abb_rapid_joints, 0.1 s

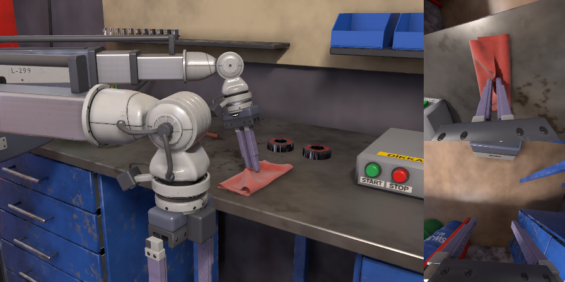R joints -17 153 157 0 -90 17, 729 37 920, 0 0 -100, 0 100 0, 80. L joints 36 68 85 10 -77 51, 568 490 930, 29 -1 -96, -96 4 -29, 8. Torso joints 669. Camera 1035 -325 1279, -56 78 -29, 81 58 -1
T_ROB_R: MoveAbsJ [-16.9,152.9,156.5,0.0,-90.0,16.8], vmax, fine, tool0;
T_ROB_R: g_MoveTo 80.0;
T_ROB_L: MoveAbsJ [35.6,67.8,84.9,10.2,-76.8,51.0], vmax, fine, tool0;
T_ROB_L: g_MoveTo 7.8;
Set_torso [669.2];

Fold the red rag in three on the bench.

T_ROB_L: MoveAbsJ [36.1,67.7,84.7,11.1,-77.3,48.4], vmax, fine, tool0;
T_ROB_L: g_MoveTo 6.2;
